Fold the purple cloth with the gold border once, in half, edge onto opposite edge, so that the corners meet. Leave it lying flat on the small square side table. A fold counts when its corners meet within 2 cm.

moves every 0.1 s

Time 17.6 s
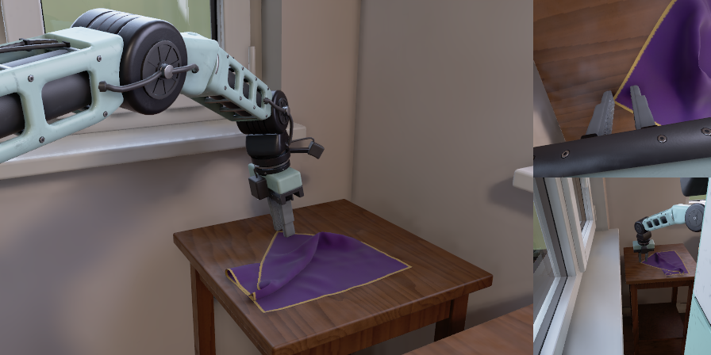C518 R510597471517598510549501413024e464511392

hold
R499502499499500500490
R499502499499500500490
R499502499500500500490
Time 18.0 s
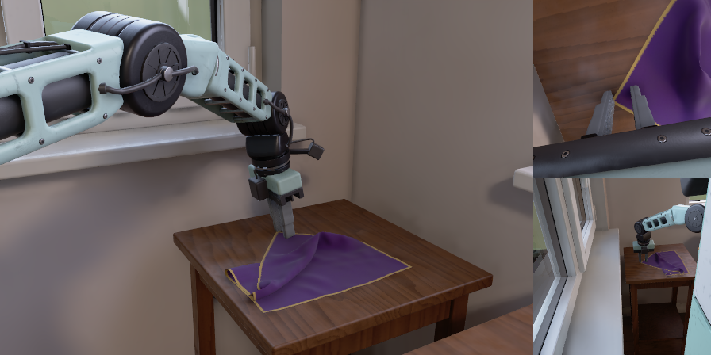C518 R510597471517598510549500413024e464512393

hold
hold
R499502499500500500493
R499502499500500500493
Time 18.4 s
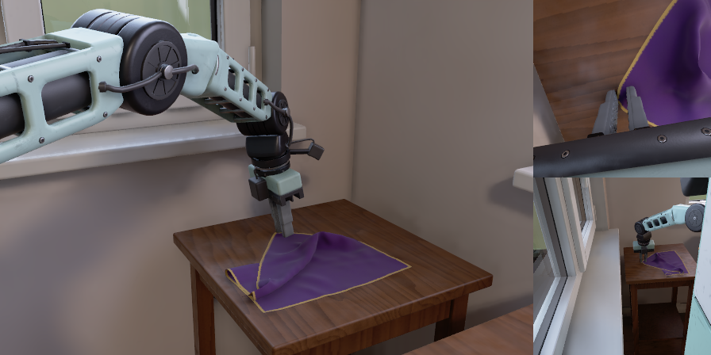C518 R510597471517598510549501413014e464511392

R499502499499500500493
hold
R499502499500500500495
hold
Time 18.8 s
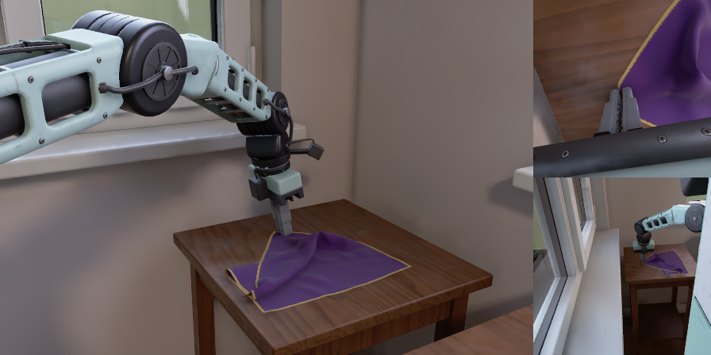C518 R510597471517598510549501413004e464511393

hold
hold
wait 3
R499499499
R500492499
